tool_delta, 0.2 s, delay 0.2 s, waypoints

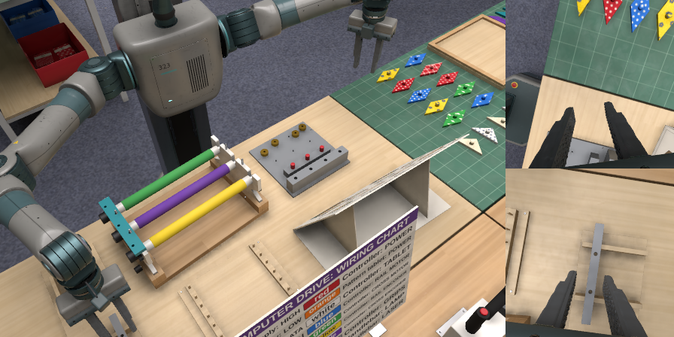R -343 936 341, 14 97 -19, -82 1 -57, 41. L 303 843 1121, 0 100 0, 86 0 -51, 45. Base. Camera 1902, -4 76 65, 100 6 0

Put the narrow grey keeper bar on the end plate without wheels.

R504507527500501501496 L500500500500499501500 B500500500
